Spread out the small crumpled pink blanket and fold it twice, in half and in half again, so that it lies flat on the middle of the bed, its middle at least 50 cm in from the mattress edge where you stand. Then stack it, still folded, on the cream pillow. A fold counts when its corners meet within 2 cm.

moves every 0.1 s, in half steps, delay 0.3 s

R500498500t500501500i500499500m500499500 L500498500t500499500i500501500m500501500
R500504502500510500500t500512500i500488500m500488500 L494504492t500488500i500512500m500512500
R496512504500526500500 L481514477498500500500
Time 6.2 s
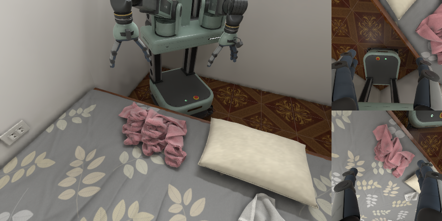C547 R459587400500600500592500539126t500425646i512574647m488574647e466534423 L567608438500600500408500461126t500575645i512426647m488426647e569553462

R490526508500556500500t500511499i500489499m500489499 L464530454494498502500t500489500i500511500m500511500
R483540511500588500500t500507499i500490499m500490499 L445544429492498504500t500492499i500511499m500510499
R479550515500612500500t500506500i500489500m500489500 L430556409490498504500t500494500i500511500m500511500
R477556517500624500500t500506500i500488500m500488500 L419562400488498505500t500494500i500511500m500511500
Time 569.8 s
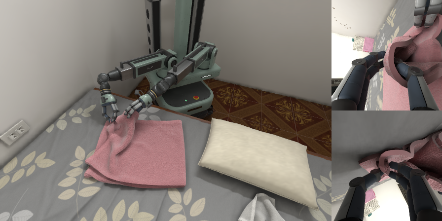C547 R418683403524561425592461498004t500490646i512512647m488509647e423647464 L448661392429525435502594535000t500510646i512491648m488494648e505646453

R496488500498530460500t500502499i500493499m500493499 L484502503
R494484500497540446500i500492499m500493499 L476504505
R492482500497542440500i500491498 L474504505
R490482498497540438500i500491498 L474502505
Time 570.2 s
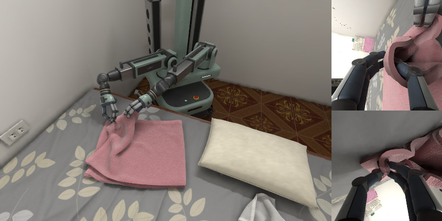C547 R417683403524559423587452491000t500491648i512510648m488507648e422648465 L446661392429526435502594535000t500510646i512491648m488494648e504647453

R490482498497538436500t500509497i500495497m500494497 L474502503
R490482500497536434500t500513495i500493496m500491495 L474502503
R490484502497536434500t500516493i500491495m500489494 L474504505
R488484503497534434500 L474504505
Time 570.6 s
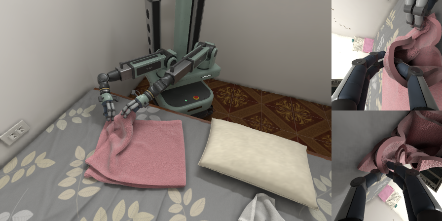C547 R416680402524550417564427475000t500489647i512506648m488505649e421650468 L442662393429526435502594535000t500510646i512491648m488494648e501647453

R490484500497530438500 L476504505
R494488500496520456500 L484502503
R498494500497510476500
hold
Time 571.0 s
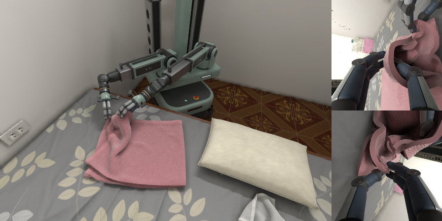C547 R413677402523538410520408467000t500491646i512507648m488505648e420654471 L437663394429526435502594535000t500510646i512491648m488494648e496648454

R500496500500502498500
hold
hold
hold
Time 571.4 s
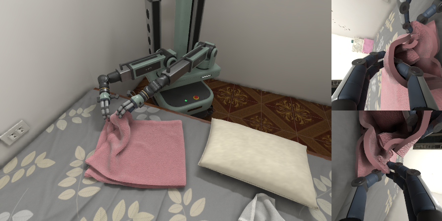C547 R413677402523534409508406467000t500491646i512507648m488504648e420655472 L436663394429525435502594535000t500510646i512491648m488494648e495648454

R496496506508512502500 L512496497
R489494513518522503500 L522494497
R485490519524530505500 L532492494
R483488519526534505500 L534492494
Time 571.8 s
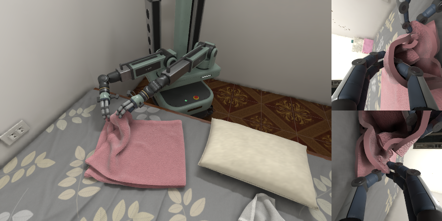C547 R413676402521535409508406466000t500491646i512507648m488504648e420654472 L436663394429526435502594535000t500510646i512491648m488494648e495648454

R483488519526536503500 L536492492
R481488519526536501500 L534494494
R481490519526536499500 L534494492
R481490517526536499500 L534492492
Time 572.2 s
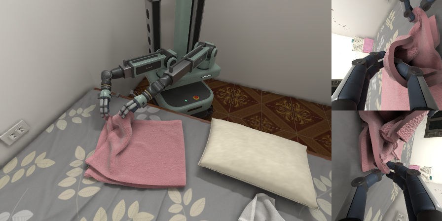C547 R409675406503549413502413451000t500491646i512507648m488504648e427647474 L442662393429525435502594535000t500510646i512491648m488494648e500648453

R487492515526540497500 L534492492
R494494510524542497500 L532492494
R500496506522546495500 L524494497
R502498504522546493500
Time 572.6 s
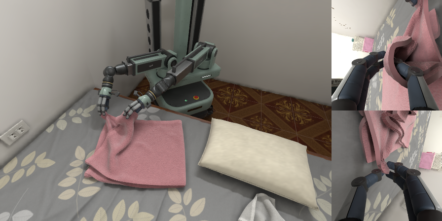C547 R406675408488560421491420440000t500491646i512507648m488504647e432642473 L447662392429525435502594535000t500510646i512491648m488494648e504647453

R502500504522548491500
R502500504520546491500 L502498500
R508506498514534493500
R516512491510520496500
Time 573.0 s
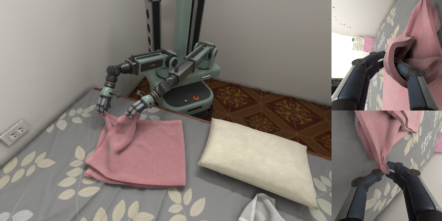C547 R405675410472571436471430435000t500491646i512507648m488504647e439637468 L450661391429525435502594535000t500510646i512491648m488494648e507647452

R521518487506508496500
R523520485504504498500
R523522485504504498500
R523520485
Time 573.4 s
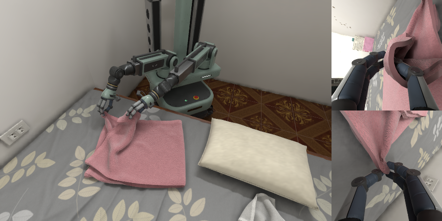C547 R407677409464577448456437436000t500491646i512507647m488504647e444635460 L450661391429525435502594535000t500510646i512491648m488494648e507647452

R516512489502502498500
hold
R504500498
hold
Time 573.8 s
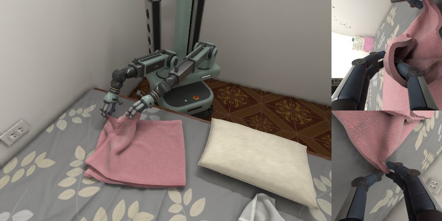C547 R410681407463579450454438436000t500491646i512507647m488504647e447637458 L450661391429525435502594535000t500510646i512491648m488494648e507647452

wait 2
R502506500504500498500
R502514500506500496500
R502522498508500494500
R502522498510500494500
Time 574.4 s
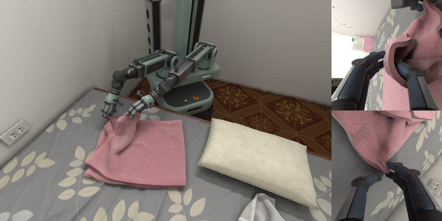C547 R411682406464579451454439436000t500491646i512507647m488504647e447638457 L450661391429525435502594535000t500510646i512491648m488494648e507647452

R500514498t500509496i500494497m500494497
R500504496506500496500t500503498i500499499m500501499
R498498496t500495499i500506499m500509499
R496494496504500498500t500497499i500504499m500506499
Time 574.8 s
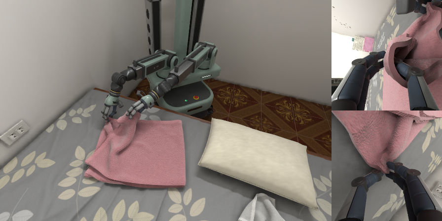C547 R411686406467583455452444433000t500491646i512507647m488504647e446639454 L450661391429525435502594535000t500510646i512491648m488494648e507647452

R496494496t500491499i500510499m500512499
R496494496504500498500t500495500i500506500m500507500
R490496504502496498500t500493500i500508500m500508500
R485496513502492500500t500494500i500506500m500506500
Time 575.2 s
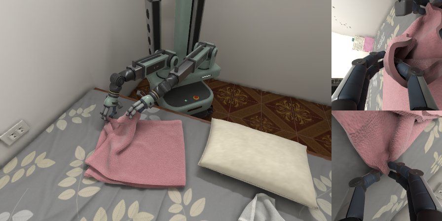C547 R410686406468584456451446432007t500487645i512511646m488511646e444638452 L450661391429525435502594535000t500510646i512491648m488494648e507647452

R481496519500490500500i500505500m500505500
R481492521498488502500t500495500i500505500m500505500
R481484521492482504500
R485476519486474509500
